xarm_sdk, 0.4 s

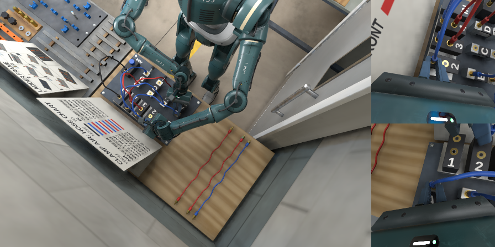R 448 152 63, 57 26 -78, 41 -91 0, 13. L 577 73 79, 5 -62 -79, -100 -7 0, 14. Base. Camera 640 366 1208, -15 -12 -98, -62 79 0
right.set_servo_cartesian([448.1, 152.4, 63.4, 180.0, -38.9, 24.1])
right.set_gripper_position(99)
left.set_servo_cartesian([576.6, 72.7, 78.8, -179.7, -38.1, -86.0])
left.set_gripper_position(109)
base.move(0.0, 0.0, 0.0)

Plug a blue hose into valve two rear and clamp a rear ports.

right.set_servo_cartesian([447.6, 153.3, 63.4, 179.9, -38.4, 24.2])
right.set_gripper_position(207)
left.set_servo_cartesian([575.6, 73.2, 78.9, -180.0, -37.9, -85.9])
left.set_gripper_position(217)
base.move(0.1, 0.1, 0.0)
